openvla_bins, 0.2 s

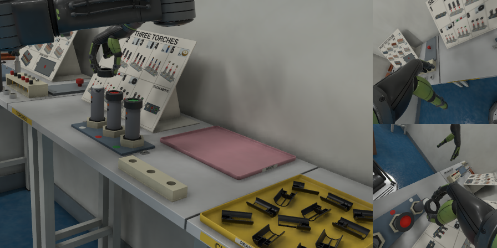R -228 -155 1226, -7 95 30, -91 -18 37, 41, tips 15 19 124, 24 75 125, 7 75 125, -10 43 55, -22 42 51. L -566 -213 1317, -6 95 30, -46 24 -85, 96, tips 15 12 123, 21 -106 124, 4 -106 125, -13 -107 122, -28 -104 102. Base. Camera 422, 7 -95 -31

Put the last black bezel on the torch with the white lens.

112 134 134 130 123 127 69 128 128 128 128 128 128 128 128 128 128 128 128 128 128 128 128 128 128 128 128 128 255 128 128 128 128 128 128 128 128 128 128 128 128 128 128 128 128 128 128
